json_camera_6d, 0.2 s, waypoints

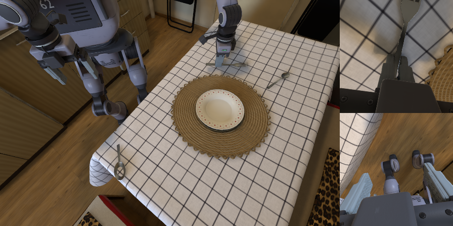R -292 -118 488, 8 48 87, -98 18 0, 94. L 227 -235 710, 8 48 87, -10 87 -48, 11. Camera 538, -8 -48 -87
{"right": {"position": [-0.292, -0.118, 0.488], "rotation": [0.157, 0.858, -0.489, -0.984, 0.178, -0.004], "gripper": 0.094}, "left": {"position": [0.227, -0.235, 0.710], "rotation": [0.991, 0.048, -0.122, -0.101, 0.874, -0.476], "gripper": 0.011}}

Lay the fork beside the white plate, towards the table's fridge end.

{"right": {"position": [-0.292, -0.118, 0.488], "rotation": [0.157, 0.858, -0.489, -0.984, 0.178, -0.004], "gripper": 0.094}, "left": {"position": [0.226, -0.238, 0.704], "rotation": [0.991, 0.048, -0.121, -0.101, 0.873, -0.477], "gripper": 0.000}}
